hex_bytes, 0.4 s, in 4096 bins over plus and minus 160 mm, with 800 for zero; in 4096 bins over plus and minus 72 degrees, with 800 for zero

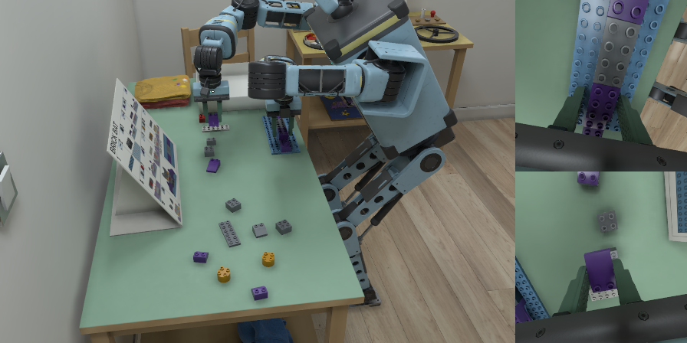R -154 784 1427, 0 100 0, -99 0 -11, 31. L 73 850 1448, -1 100 1, 99 1 11, 43. Base. Camera 893, -1 57 82, 100 1 0

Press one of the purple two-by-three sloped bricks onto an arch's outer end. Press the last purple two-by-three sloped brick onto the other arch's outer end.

800800800800800800FF27FF80179C8008008008F2800800800
